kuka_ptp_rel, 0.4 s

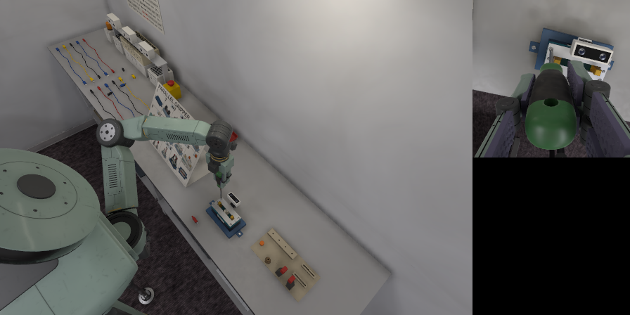R joints -61 116 65 114 56 100 -69, 600 -34 231, 0 0 -100, 13 -99 0, 30. Torso joints 612. Base. Camera 232 -424 1094, 45 39 -81, 68 -73 3

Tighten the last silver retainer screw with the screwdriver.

PTP_REL {A1 0.32, A2 -1.37, A3 -0.37, A4 0.61, A5 1.20, A6 0.43, A7 -35.36}
GRIP(0.3)
